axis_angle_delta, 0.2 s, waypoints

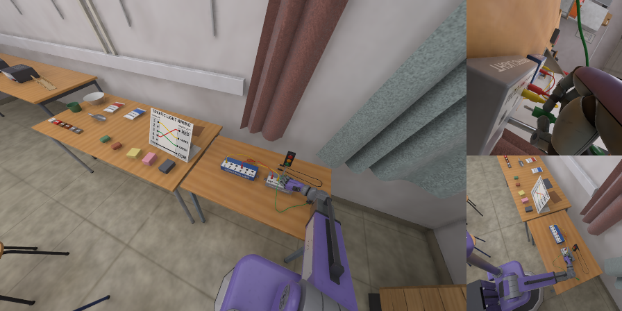R 661 110 87, 82 48 -30, -50 87 3, 0, tips 18 36 104, 19 58 104, 7 33 78, -8 30 70, -17 31 62. Base. Head 23 49. Camera 28 202 926, 61 26 -75, 39 -92 0

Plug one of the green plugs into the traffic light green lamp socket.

position: -0.2 0.0 -0.6; rotation: 0.99 -0.14 0.01 1.3; thumb: 0.0 0.1 -0.1; index: 0.0 -0.2 -0.2; middle: 0.0 0.0 -0.1; ring: 0.0 0.0 -0.1; little: 0.0 0.0 0.0
head: -0.1 0.0
